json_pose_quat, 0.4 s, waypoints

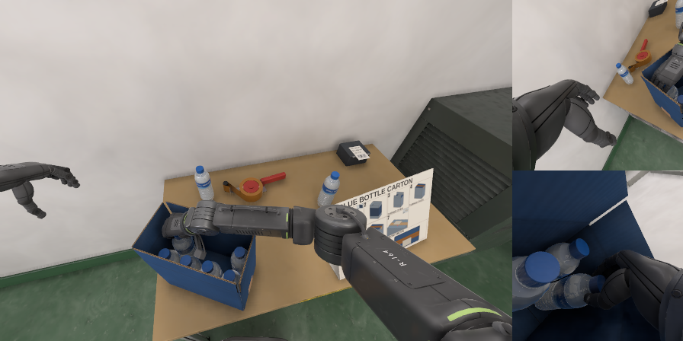R 411 244 197, 23 14 -96, 1 99 14, 28, tips 13 17 105, 18 58 105, 4 57 105, -10 54 102, -23 55 92. L 379 431 434, 0 0 -100, -98 20 0, 67, tips 12 1 104, 18 -79 106, 4 -79 105, -11 -80 102, -23 -80 90. Base. Head 1 47. Camera 131 2 794, 68 2 -73, 2 -100 0
{"right": {"position": [0.411, 0.244, 0.197], "rotation": [0.116, 0.012, 0.991, 0.070], "gripper": 0.028, "thumb": [0.013, 0.017, 0.105], "index": [0.018, 0.058, 0.105], "middle": [0.004, 0.057, 0.105], "ring": [-0.010, 0.054, 0.102], "little": [-0.023, 0.055, 0.092]}, "left": {"position": [0.379, 0.431, 0.434], "rotation": [0.000, 0.633, -0.774, -0.002], "gripper": 0.067, "thumb": [0.012, 0.001, 0.104], "index": [0.018, -0.079, 0.106], "middle": [0.004, -0.079, 0.105], "ring": [-0.011, -0.080, 0.102], "little": [-0.023, -0.080, 0.090]}, "base": [0.000, 0.000, 0.000], "head": [0.023, 0.819]}

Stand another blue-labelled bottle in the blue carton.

{"right": {"position": [0.411, 0.245, 0.232], "rotation": [0.114, 0.013, 0.991, 0.063], "gripper": 0.071, "thumb": [0.012, -0.001, 0.104], "index": [0.018, 0.079, 0.105], "middle": [0.003, 0.087, 0.104], "ring": [-0.010, 0.076, 0.103], "little": [-0.023, 0.080, 0.090]}, "left": {"position": [0.379, 0.432, 0.433], "rotation": [0.001, 0.633, -0.774, -0.002]}, "head": [0.020, 0.819]}
